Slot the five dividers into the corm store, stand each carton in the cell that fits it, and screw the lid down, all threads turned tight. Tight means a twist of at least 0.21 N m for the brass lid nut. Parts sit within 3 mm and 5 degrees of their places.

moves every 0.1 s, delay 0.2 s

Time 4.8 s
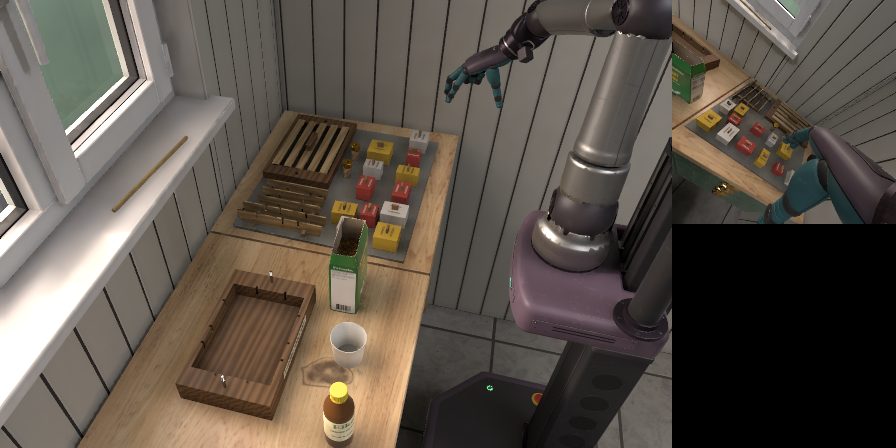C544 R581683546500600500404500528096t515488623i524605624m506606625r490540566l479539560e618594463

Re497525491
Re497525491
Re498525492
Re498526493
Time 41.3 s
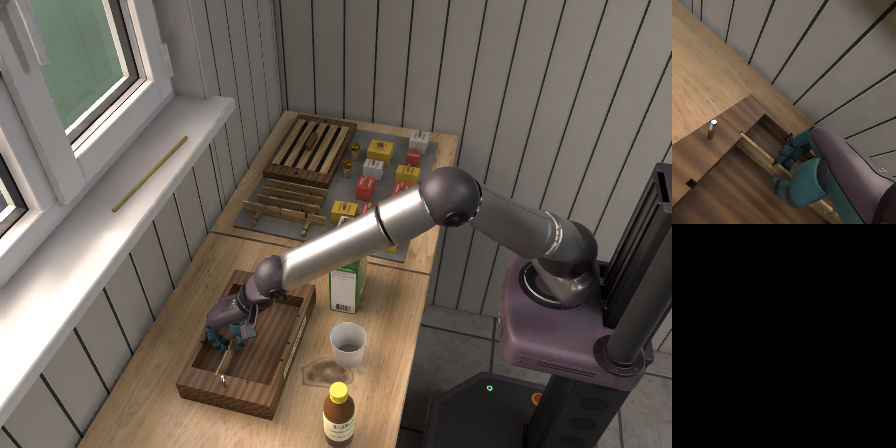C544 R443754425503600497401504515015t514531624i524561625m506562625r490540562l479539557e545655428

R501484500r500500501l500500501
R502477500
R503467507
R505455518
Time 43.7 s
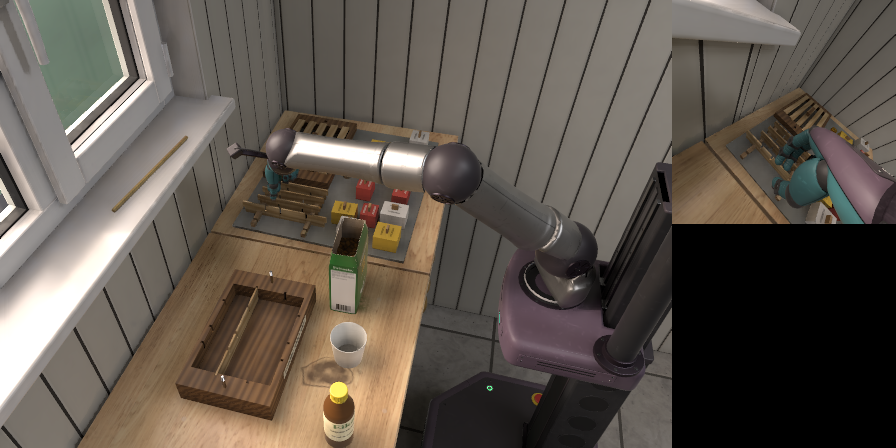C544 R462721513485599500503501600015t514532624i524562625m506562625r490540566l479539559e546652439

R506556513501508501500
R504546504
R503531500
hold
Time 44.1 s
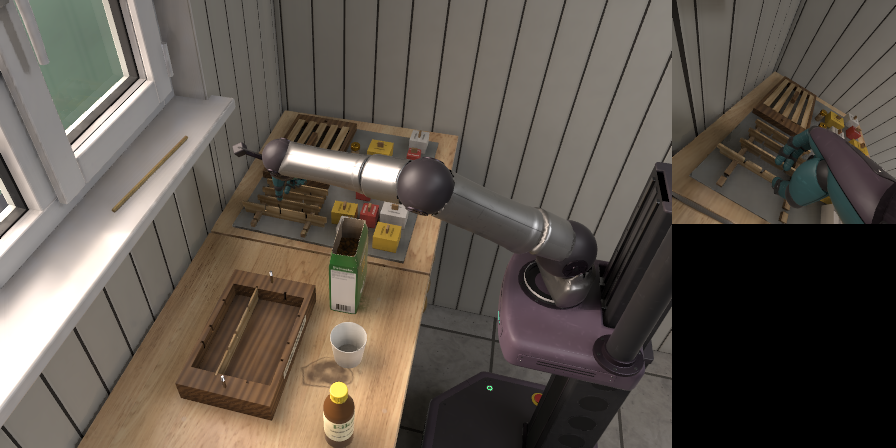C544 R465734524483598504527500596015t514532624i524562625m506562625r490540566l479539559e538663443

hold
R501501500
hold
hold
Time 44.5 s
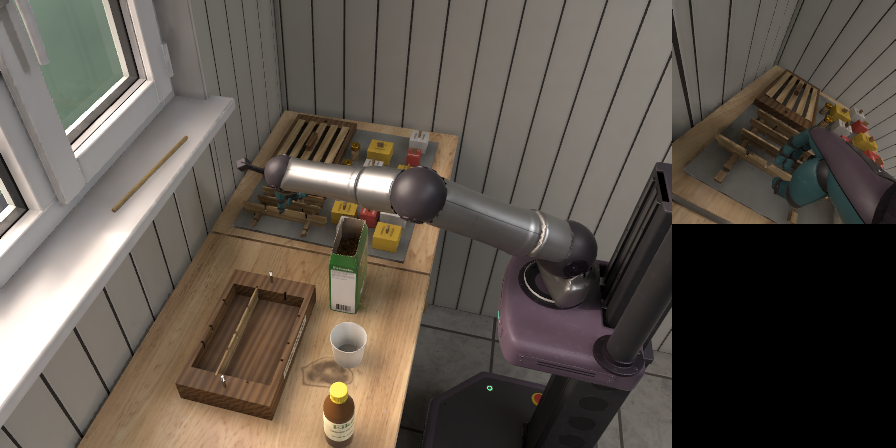C544 R466745525483598505528500596015t514532624i524562625m506562625r490540566l479539559e536667443

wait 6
R500499500
hold
hold
hold
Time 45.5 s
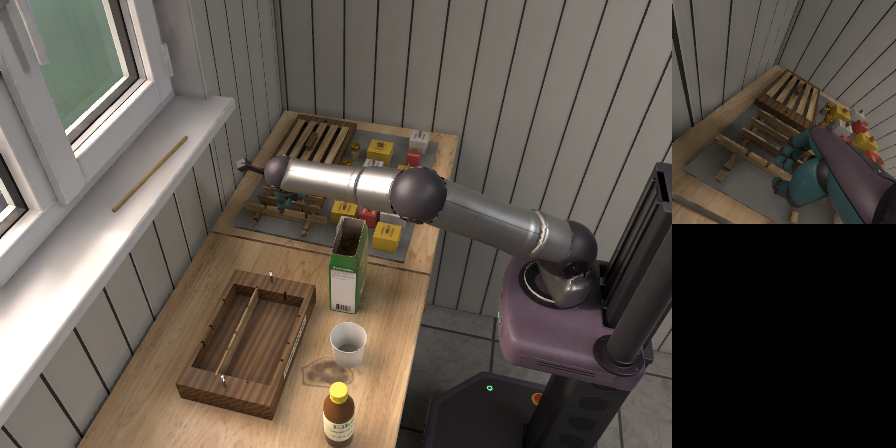C544 R466745525483598505528500596015t514532624i524562625m506562625r490540566l479539559e536667443

R501502506500501500500t501500500
R502505511t501504499i500499500m500498499l500500499
R502512513500502500500t500502500i500498500m500498500l500499500
R502516511t500504499m500498499l501500500
R501518507t501508498i499496499m500496499r500500498l500500498
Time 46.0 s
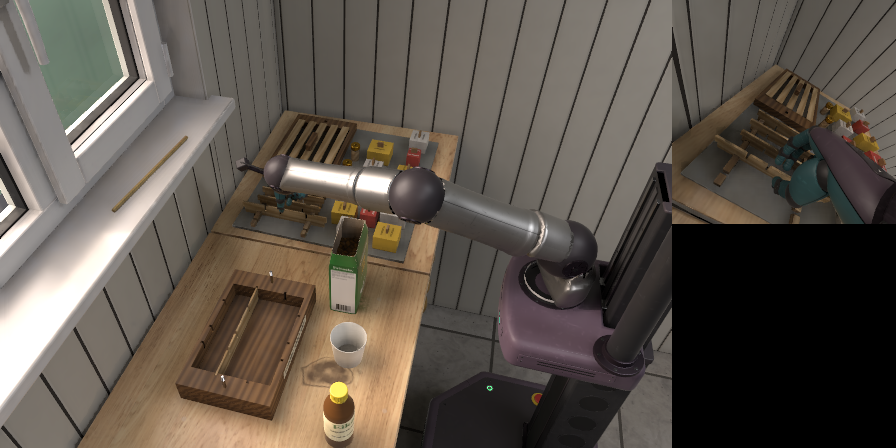C544 R465746526483598505529500596013t515533624i524562625m506561625r490540566l479539559e535668444

R501516503t500501500i500499500m500499500r499500500l500501500
R501510501t500504499i500498499m500498499r500500499l500500499
Rt500497501i500501500m500501501r500500501l500500501
R501501500t500496501i500501500m500502501r500500501l500500501
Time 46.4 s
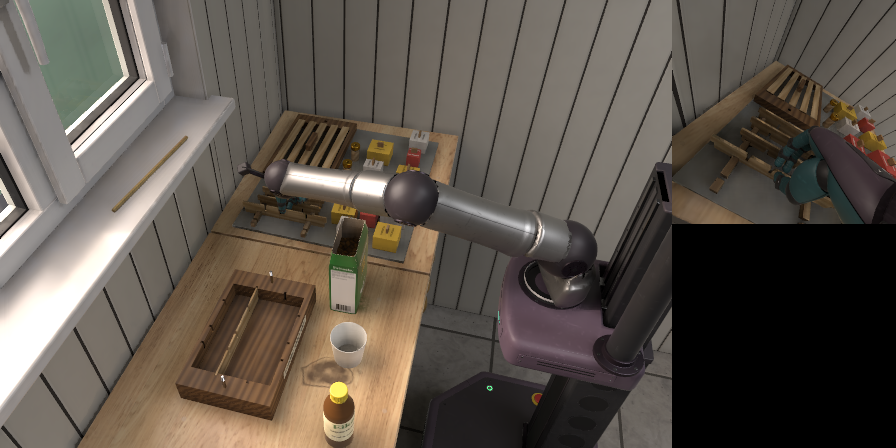C544 R465752529484598505530500595006t516538623i523559625m506558624r490540565l479539558e534671446

Rt500500501i500498501m500498501
Ri500498501m500496501
Ri500497500
Rt500503501i500495500m500495500
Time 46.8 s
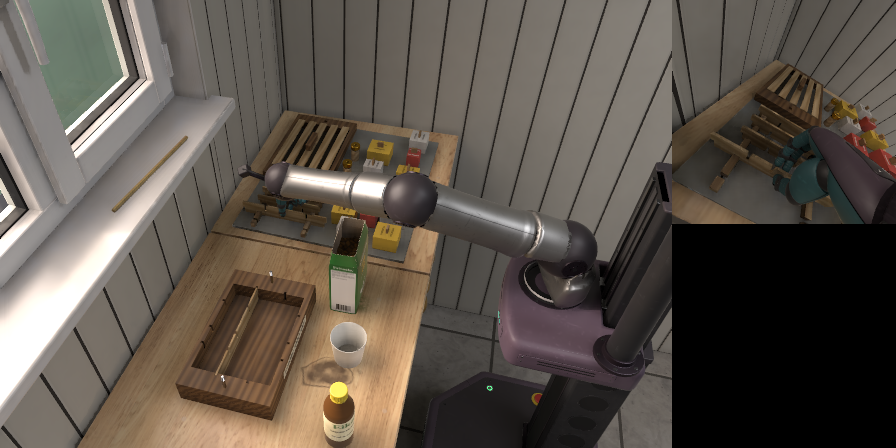C544 R465753529483598505530500595007t515536624i523558625m506558625r490540566l478539559e533672446

Rm500495500
Rt500498500i500495500m500499499
Rt500504498i500499499m500498498
Rt501510496i499498498m500496497r500501498l501500499
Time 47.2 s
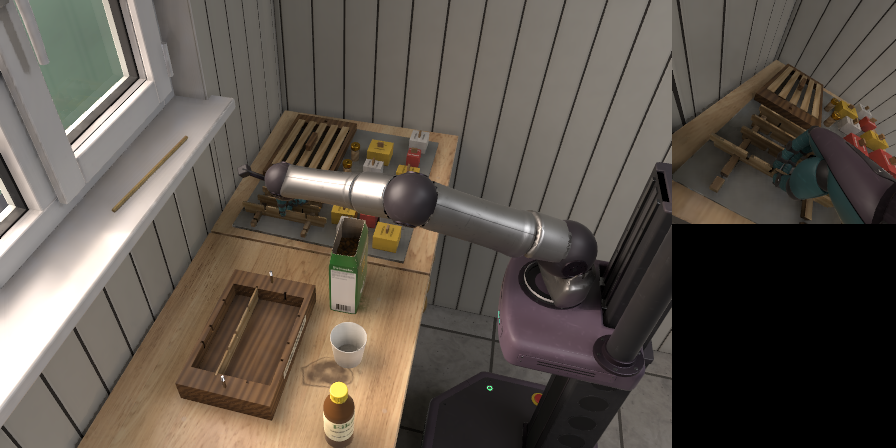C544 R465753529483598505530500595002t515537625i524554626m506554626r490540566l478539559e533672446

Rt501516495i499496498m499494498r500500497l501500497
Rt501516495i499495498m499493497
Rt501514495i499494498r500500497
R501497500r500500497l501500498
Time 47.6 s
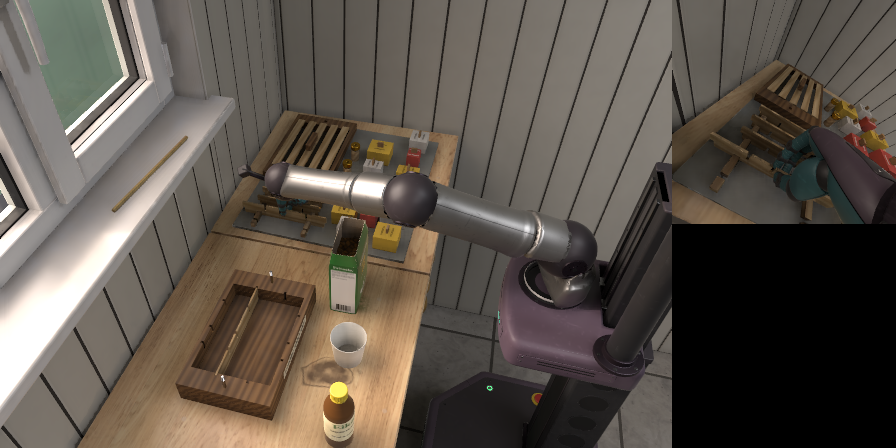C544 R465753529483598505530500595000t515539624i524554625m506554625r490540564l479539558e533672446

R501495500l501501498
R501491501r500500497l500500498
R501488501l500500498
R500483501
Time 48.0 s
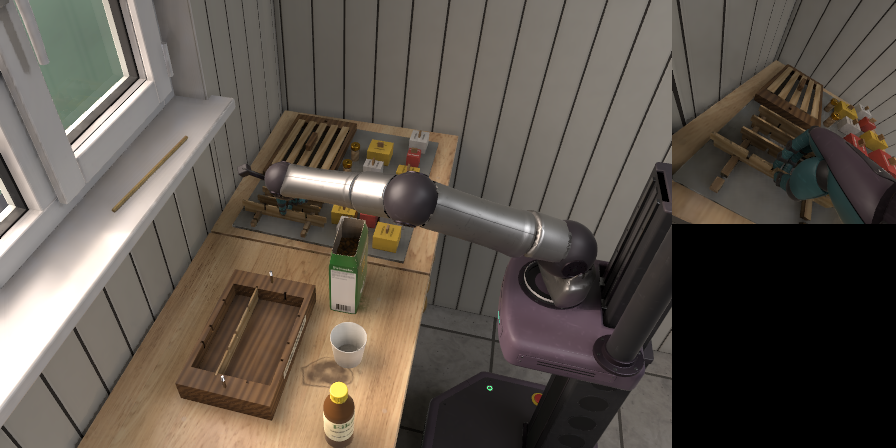C544 R465752529483598505530500595000t515540624i524554625m506554626r490540561l479540555e533672445

R500479501r500501497l500501498
R500479500
R501482500
R501489500i498493497r500501499l500501499
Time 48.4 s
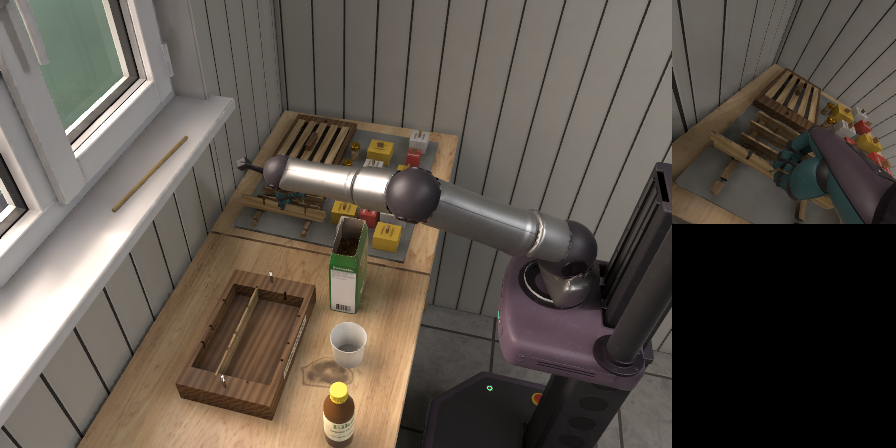C544 R465746529483598505530500595000t515540624i524554625m506554625r490540558l479540553e534670446

hold
hold
Rr499501499
hold
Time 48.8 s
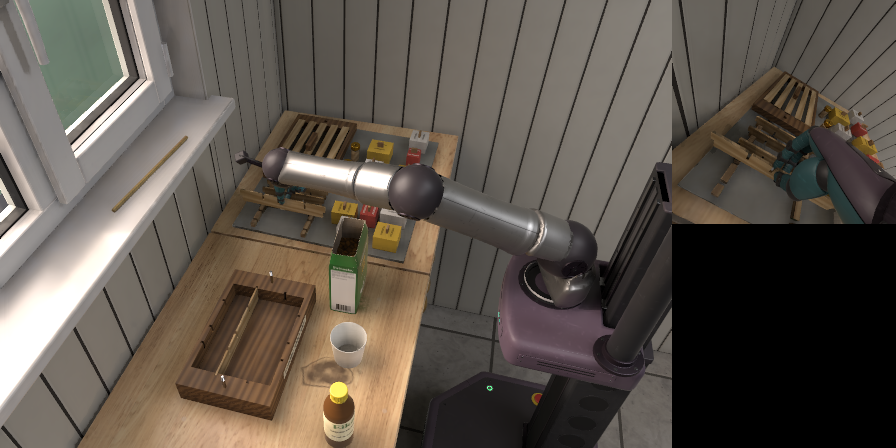C544 R465743529484598505530500595000t515540624i523554625m506554625r490541557l478541552e535668446

hold
R502492495
R501484488
R500470475
R499459464500499500500
R499452452500495500500
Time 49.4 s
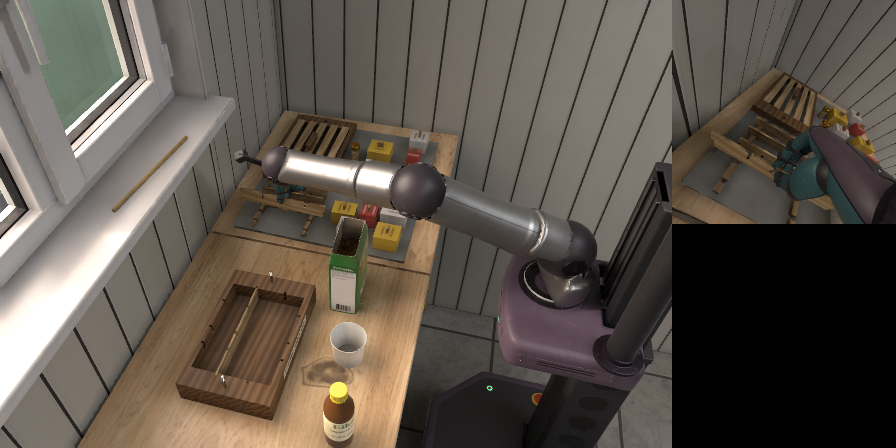C544 R465740526483598505530500595000t515540624i523554625m506554625r490542556l478542551e536666445

R500452443500489500500
R501462436500480499500
R501473433500472499500
R501486435501467499500
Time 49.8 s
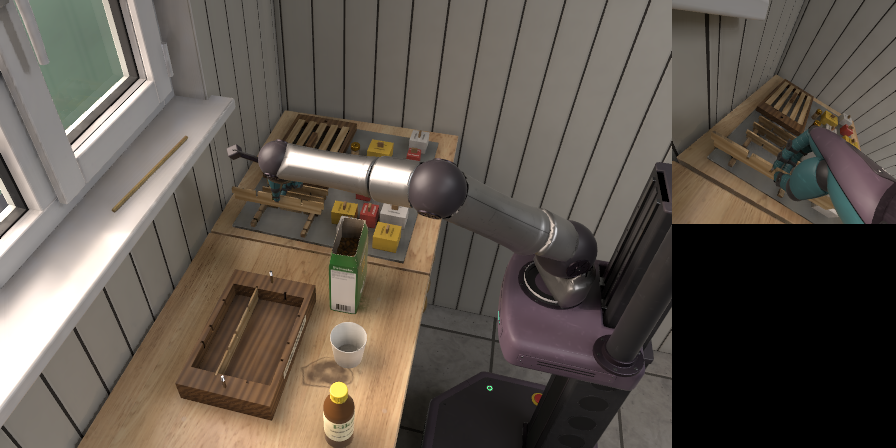C544 R464725510483598504523500597000t515540624i523554625m506554625r490542556l478542551e542658436

R501493437501465500500
R501498439501465500500
R501499439500465500500
R501499439500465500500
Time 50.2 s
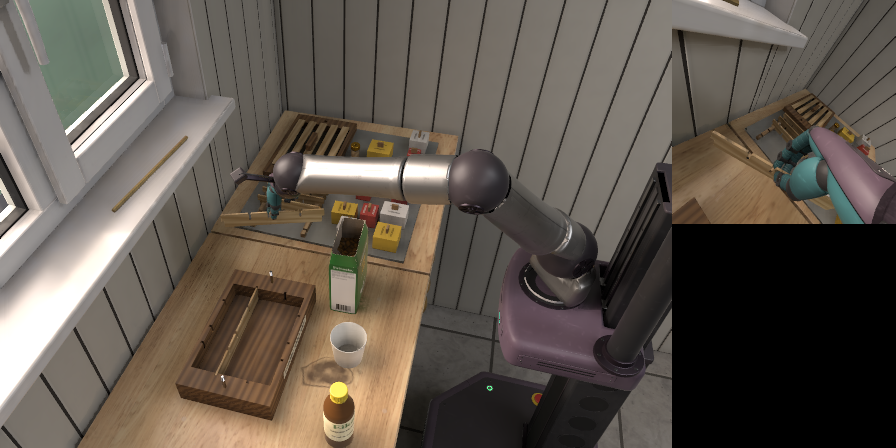C544 R464720488483599499486498599000t515540624i523554625m506554625r490542556l478542551e555646426

R501499439500465500500
R501499439501464501500
R501500440501464501500
R502500440501465501500
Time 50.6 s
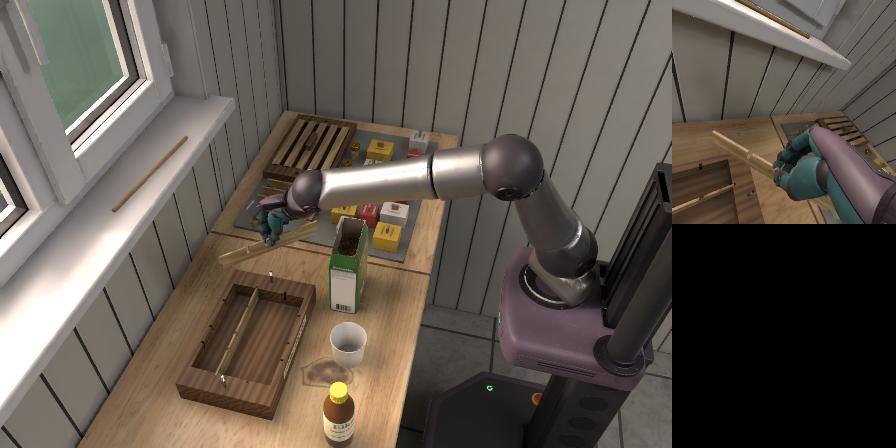C544 R463720467485599493447498585000t515540624i523554625m506554625r490542556l478542551e566637425

R501500441500465501500
R501503440500465501500
R499509442500466501500
R499524451500472501500
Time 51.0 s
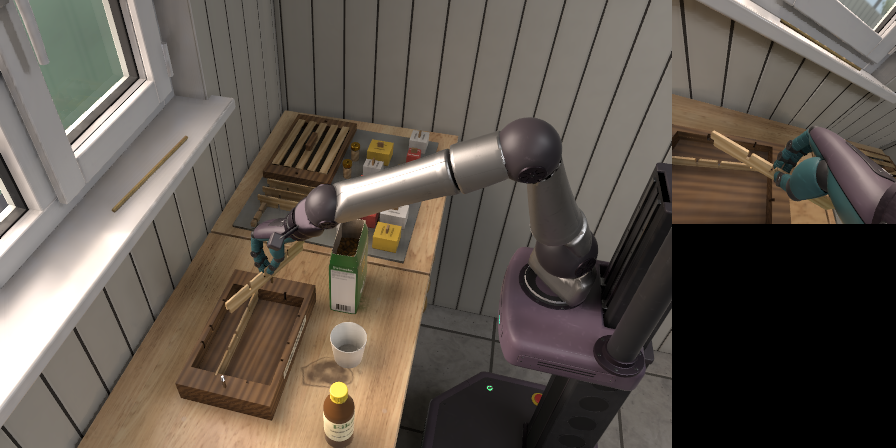C544 R463721446488599489418497557000t515540624i523554625m506554625r490542556l478542551e572632429

R499538464500479501500
R500541479499488500500
R501533491499494500500
R501519498
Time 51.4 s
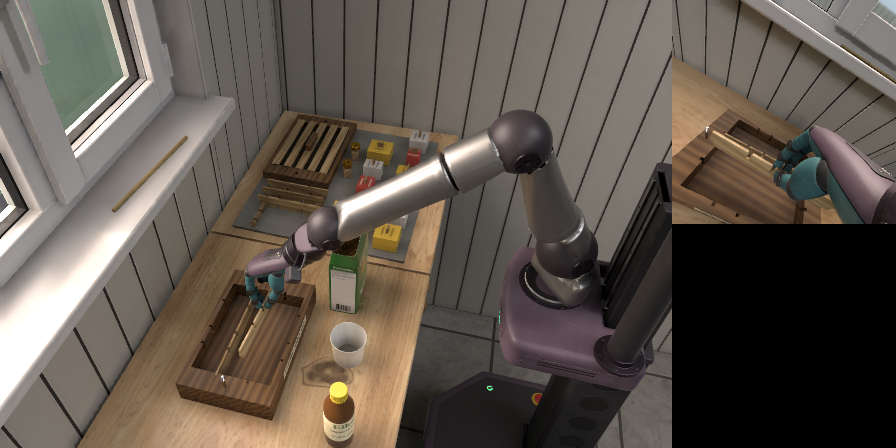C544 R462729430491599486404496528000t515540624i523554625m506554625r490542556l478542551e570632434

hold
R501502501
hold
hold
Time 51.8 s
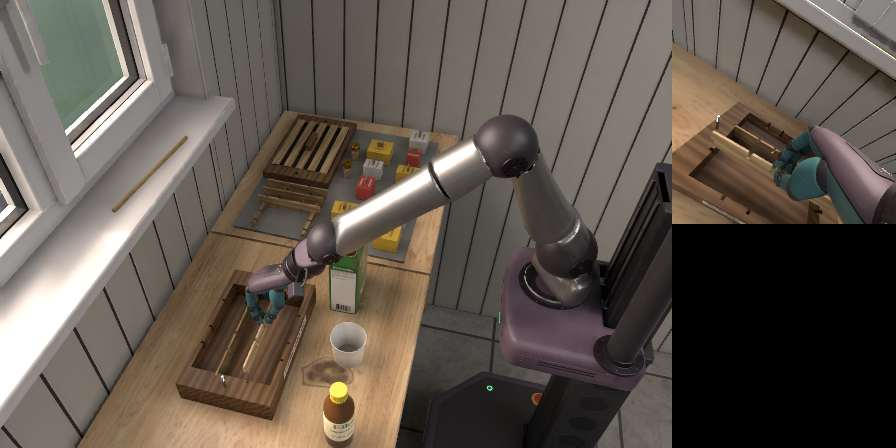C544 R462736429492599485403496525000t515540624i523554625m506554625r490542556l478542551e566635435

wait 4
R502504500501501501500
R503510500502501502500
R504515499
R503516499502500502500
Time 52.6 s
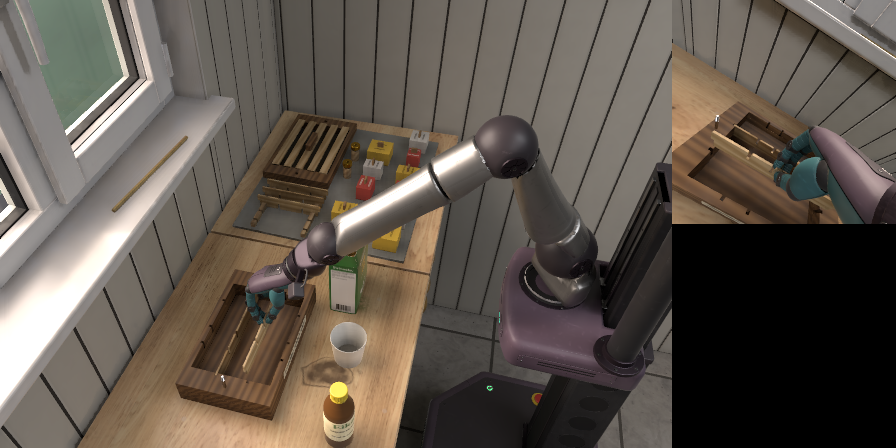C544 R462737429492599486403495526000t515540624i523554625m506554625r490542556l478542551e566635434

R502515500501500501500
R501513500
R501508500
hold
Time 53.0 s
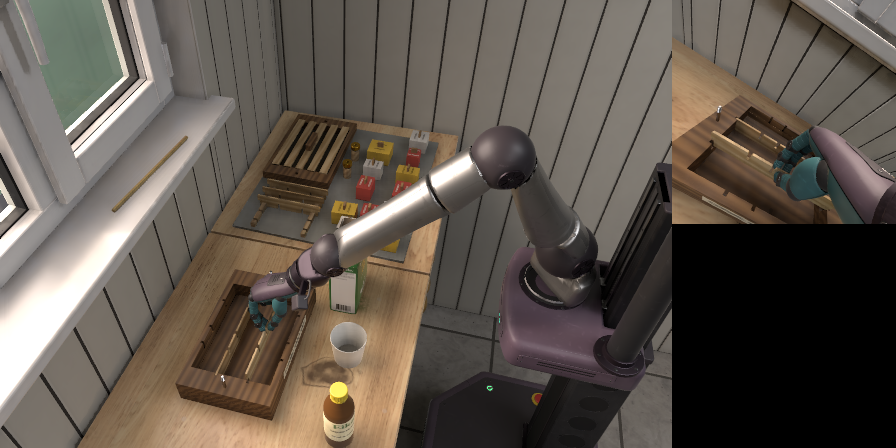C544 R463742429490599488404493526000t515540624i523554625m506554625r490542556l478542551e564637430

hold
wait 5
R501500501499500500500
R501501501
R500502502499499499500
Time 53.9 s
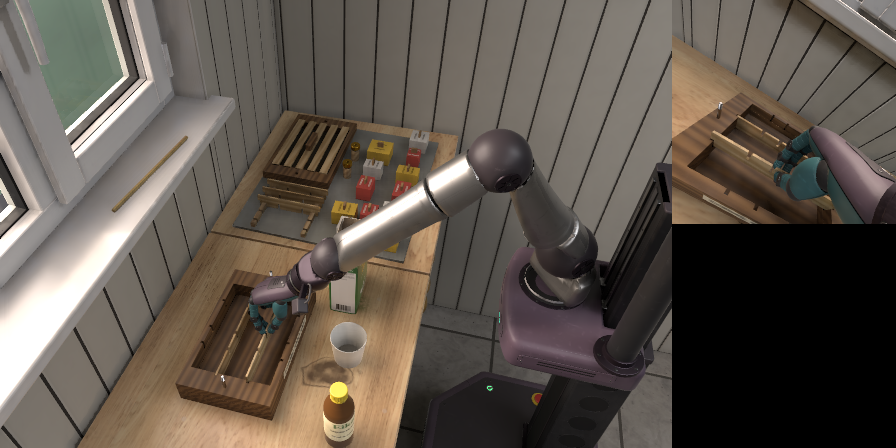C544 R463744428490599488404493526000t515540624i523554625m506554625r490542556l478542551e563638429

R499502502
R500502501
R501501499499500500500
R504501498
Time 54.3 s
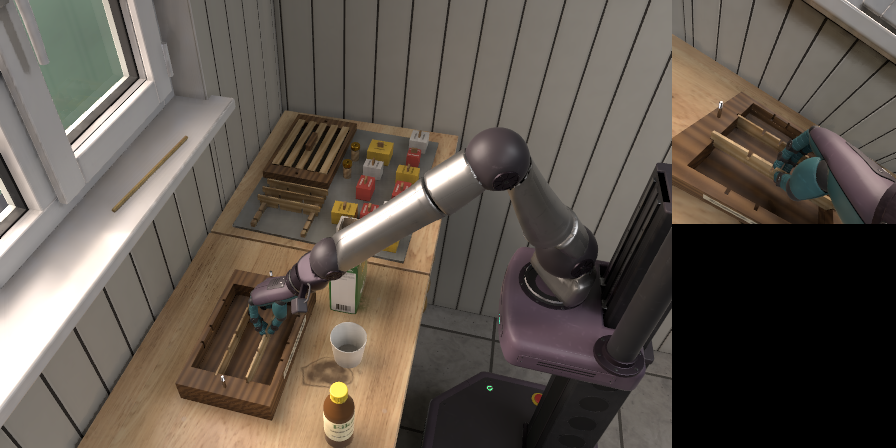C544 R462745429491599487403494525000t515540624i523554625m506554625r490542556l478542551e562638431

R505500500
R504500502
R502500503t501512496m500492496r500501500l500500499
R501500502
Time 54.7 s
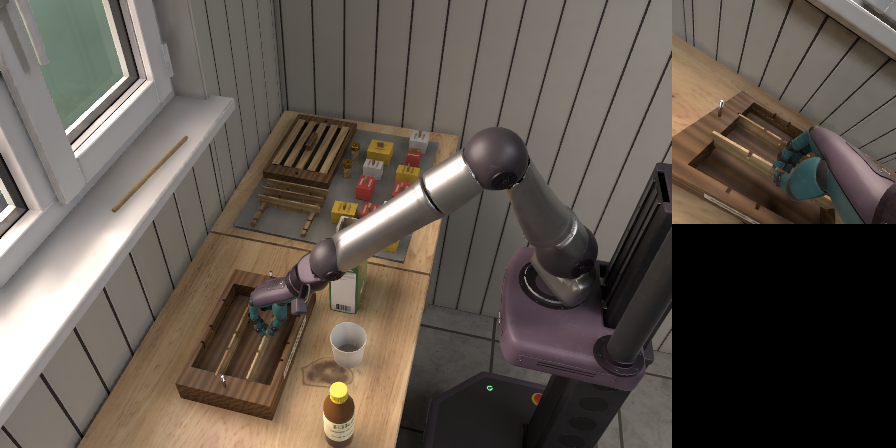C544 R463745428491599486403495525000t515540624i523554625m506554625r490542556l478542551e562638431

R500500501
hold
hold
hold
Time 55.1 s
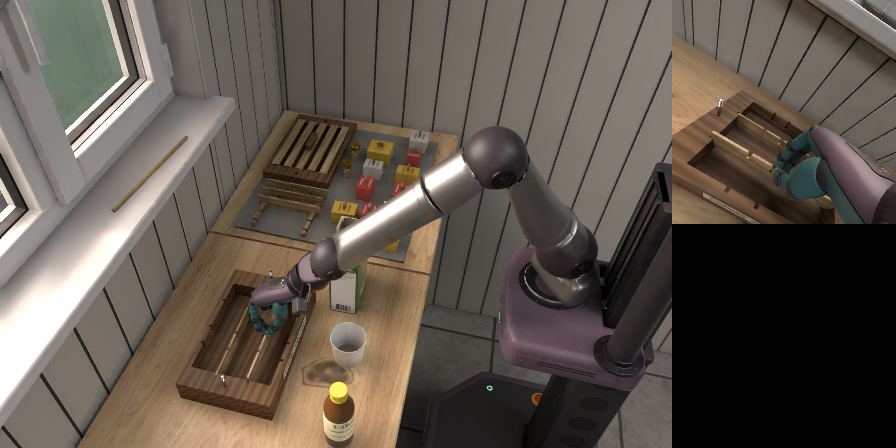C544 R463746429491599486403495525000t515539624i523554625m507554625r490543556l478542551e562638432

R501499501
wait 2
R501500501
R501503501
R501505501500500499500
R501507500
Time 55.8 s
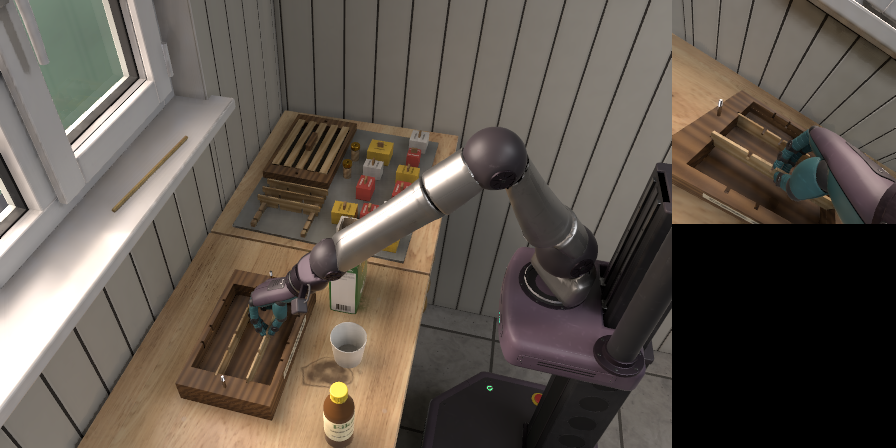C544 R463746429491599486403495525000t515539624i523554625m507553625r490543556l478542551e562638432

R501507500
R501507500500500499500
R501506501
R501504501500501499500
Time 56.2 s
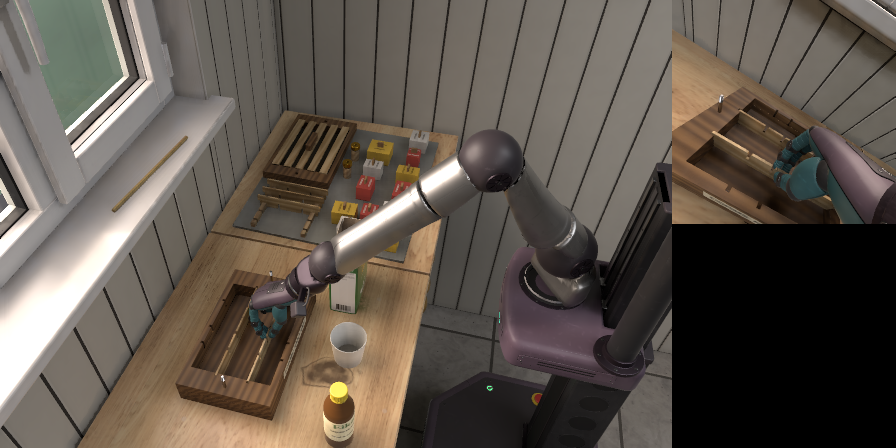C544 R463748429492599486403496525000t515539624i523554625m507553625r490543556l478542551e560640431

Rt501513495i499494498
hold
hold
Rt501509497i499496499m499495498
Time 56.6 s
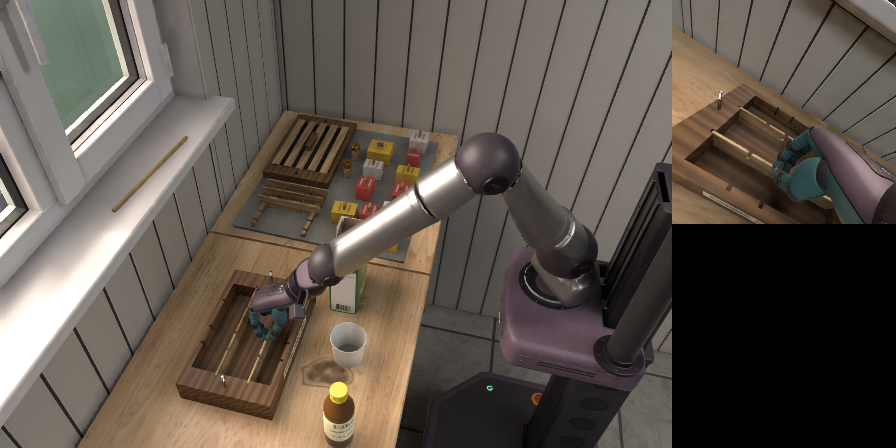C544 R463750429493599486404497526000t515539624i523554625m507553625r490543556l478542551e559641431

Rt500502500i500499500m500499500
Rt500498500i500502500m500502500
Rt500497500i500504500m500504500
Rt500494499i500508500m500508499r500500501l500500501
Rt500493500r500497503l501499503
Rt500496500i500504500r500498506l501497504
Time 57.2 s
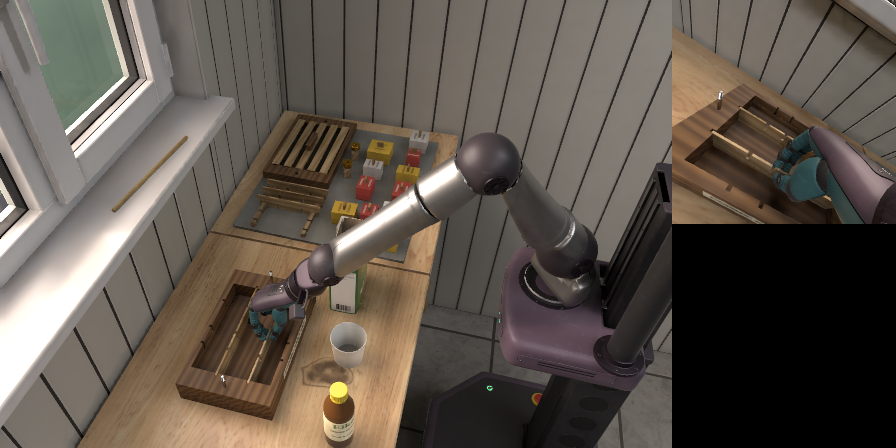C544 R463750429493599486404497526003t515537624i524556625m507556626r490543556l478542551e559641431

Rr500500505l501499504
Rm499500500r500500503l500499503
Rr500500502
R501496501r500500502l500500502
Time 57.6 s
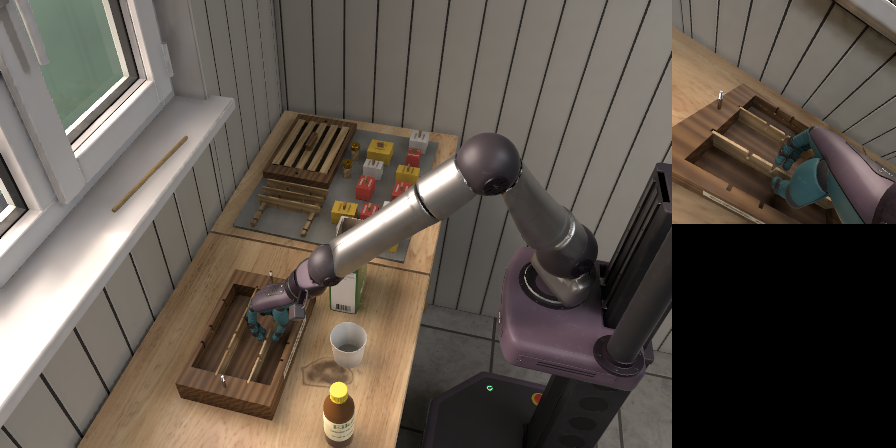C544 R463750429493599486404497526015t515532624i524562625m507562625r490541561l478539555e559641431

R501488501r500500502
R501477504r500500502l501500502
R502462513r500500502
R503451525l501500502
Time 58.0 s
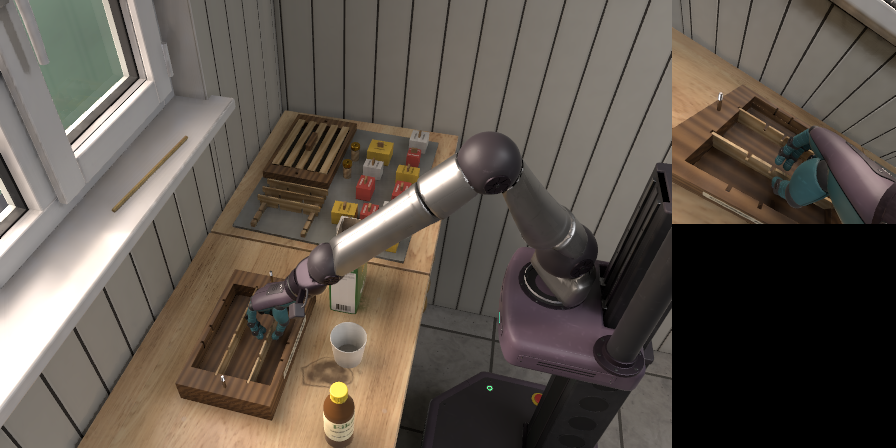C544 R463749429493599486404497526015t515532624i523562625m506562625r490541564l478539557e560640431

R503443540500501500500r500499501
R502443552500505500500r500499501l500500501
R502451563500513500500
R503463569499521500500
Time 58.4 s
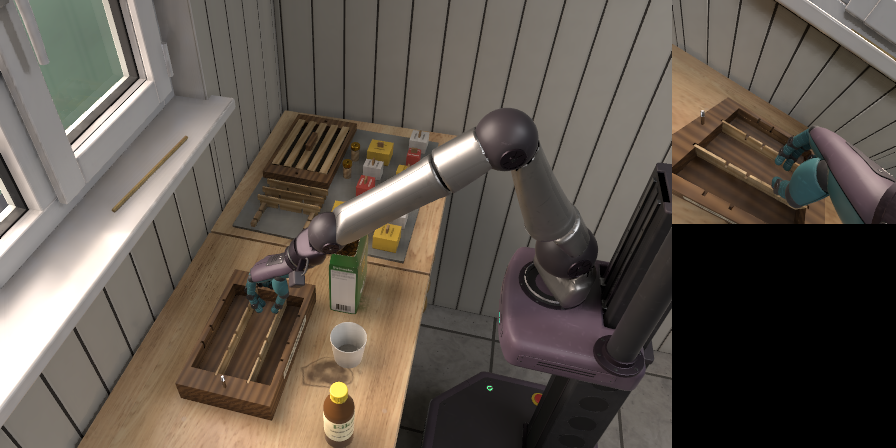C544 R463733437493599486404497527015t515532624i523562625m506562625r490541566l479539559e567634438

R504478571499528499500
R504489571499533499500
R503496569499535500500
R502499568500536500500
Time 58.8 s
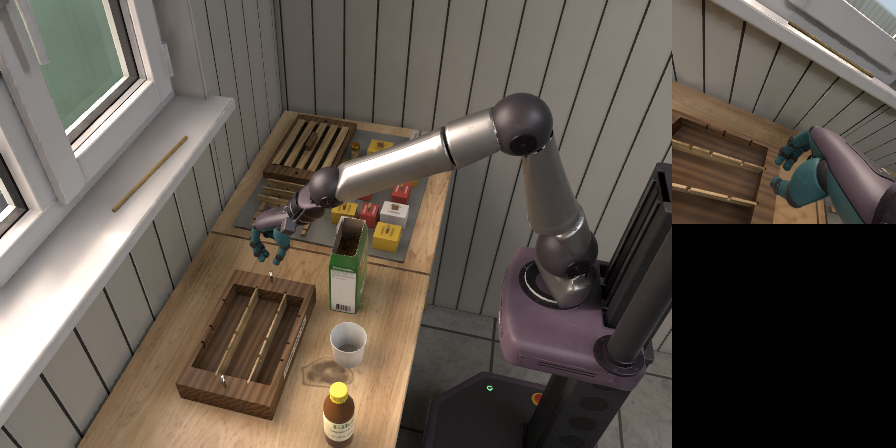C544 R464721460490599487413497549015t515532624i523562625m506562625r490540566l478539559e572630443

R502499568500536500500
R502500569500536500500
R503500569500535500500
R503500569500535500500
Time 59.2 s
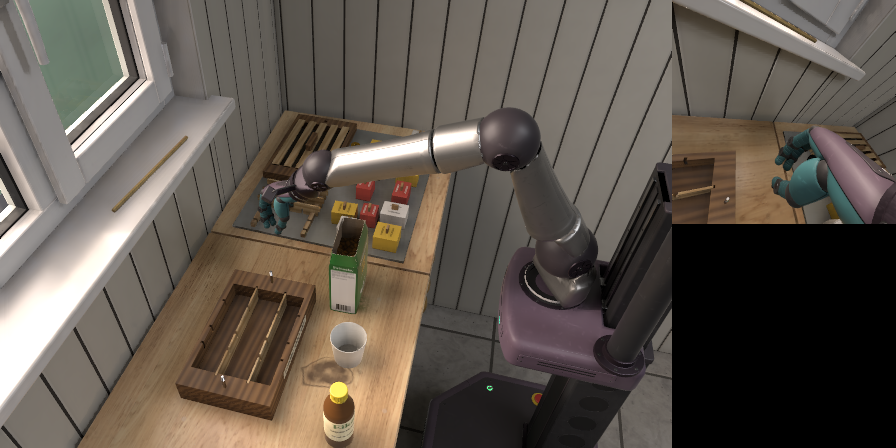C544 R464721483486599491440499580015t515532624i523562625m506562625r490540566l478539559e567634438

R503499568499535500500
R503499567499536501500
R502500566500536501500
R503505565500535500500
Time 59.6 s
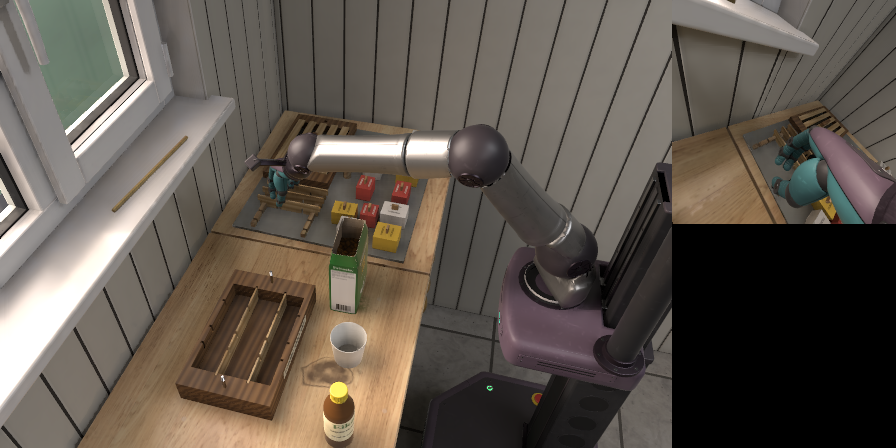C544 R465721506484599497477499597015t515532624i523562625m506562625r490540566l478539559e557641437

R502520560500532500500
R502536551500527500500
R501552533500517501500
R500556517500509501500
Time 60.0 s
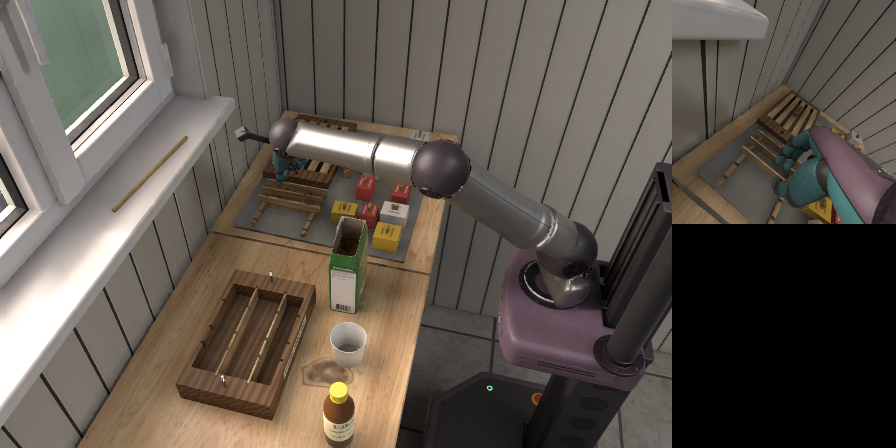C544 R466724527483599503517500599015t515532624i523562625m506562625r490540566l478539559e544654445

R500548505
R500534502
R500518501
hold
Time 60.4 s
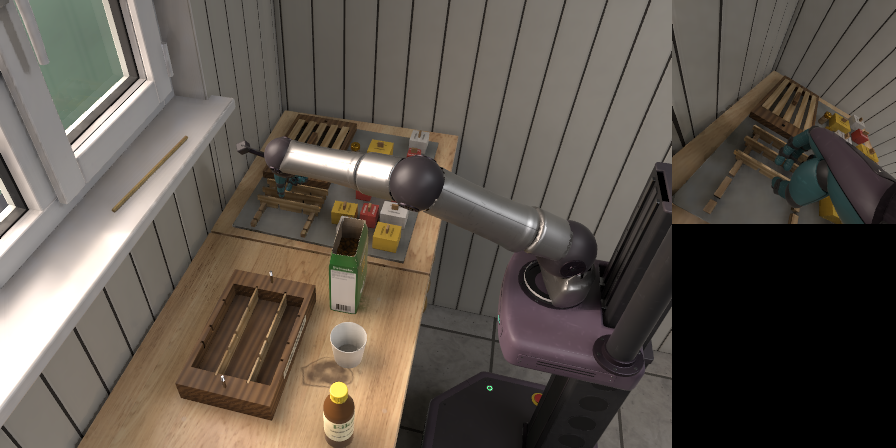C544 R465740534483598505528500596015t515532624i523562625m506562625r490540566l478539559e536666450

R501501500
hold
hold
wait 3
R504503504t500502500i500499500
